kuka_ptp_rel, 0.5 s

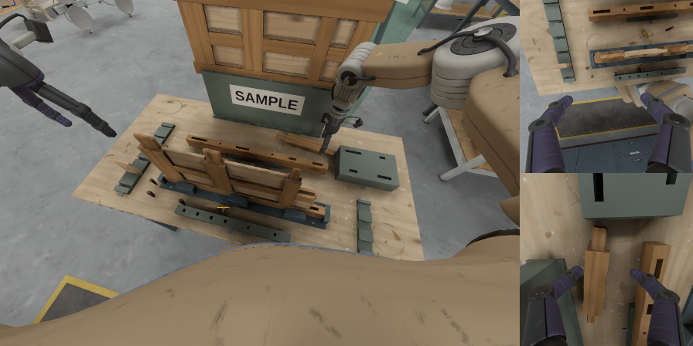R joints 92 21 -126 57 -59 21 -23, 488 -313 72, -2 1 -100, -90 44 2, 71, tips 0 -45 146, 0 43 146. L joints 145 38 -128 104 -73 41 -146, 378 300 359, 2 -10 -99, -43 -90 8, 103, tips 0 60 146, 0 -60 147. Torso joints 518. Base. Camera 87 -9 609, 49 -7 -87, -13 -99 0

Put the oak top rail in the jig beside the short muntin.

R: PTP_REL {A1 -2.04, A2 -2.14, A3 -1.52, A4 -7.62, A5 0.45, A6 3.62, A7 -0.70}
R: GRIP(71.5)
L: GRIP(103.5)
